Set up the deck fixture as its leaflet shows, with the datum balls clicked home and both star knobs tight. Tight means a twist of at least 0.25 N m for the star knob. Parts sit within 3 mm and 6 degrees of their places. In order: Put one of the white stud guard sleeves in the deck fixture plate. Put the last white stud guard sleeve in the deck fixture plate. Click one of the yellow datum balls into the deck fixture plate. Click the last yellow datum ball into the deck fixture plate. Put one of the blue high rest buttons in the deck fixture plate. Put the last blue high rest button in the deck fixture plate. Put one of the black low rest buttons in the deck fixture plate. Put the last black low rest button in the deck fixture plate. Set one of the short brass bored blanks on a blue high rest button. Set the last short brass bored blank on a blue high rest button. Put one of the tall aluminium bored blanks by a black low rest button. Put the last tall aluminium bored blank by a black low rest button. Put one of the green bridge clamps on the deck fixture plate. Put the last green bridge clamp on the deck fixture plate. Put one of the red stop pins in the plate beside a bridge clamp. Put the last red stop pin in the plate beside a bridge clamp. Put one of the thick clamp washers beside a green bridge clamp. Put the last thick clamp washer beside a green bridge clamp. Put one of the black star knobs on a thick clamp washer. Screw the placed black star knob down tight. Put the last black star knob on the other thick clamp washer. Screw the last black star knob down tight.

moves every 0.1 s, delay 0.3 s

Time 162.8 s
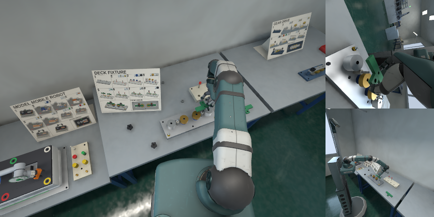C559 R564704380453586480537499407033t516514624i516579626m506545562e559611341 E502558

hold
hold
R500503499
R500507499
R500508499
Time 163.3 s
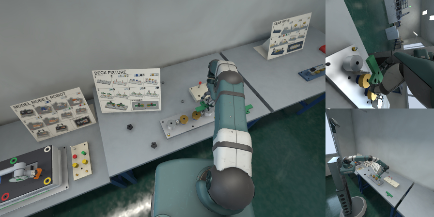C559 R564704380453586480537499407033t516514624i516579626m506545562e559611341 E502558

R500507499
R500504499
hold
hold
hold
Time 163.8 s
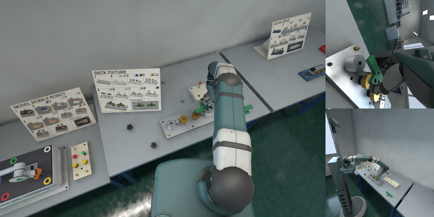C559 R564708380453586480537499407033t516514624i516579626m506545562e559614342 E502558

hold
hold
hold
R498503500500501498500
R497507500500502497500
R498508500
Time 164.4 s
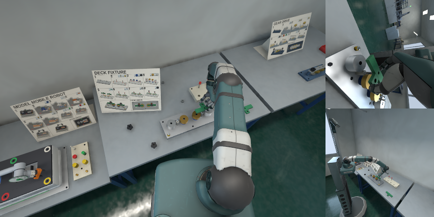C559 R564708380453586480537499407033t516514624i516579626m506545562e559614342 E502558

R499509500
R500513500
R500515500
R500514500t500519497
R500510500
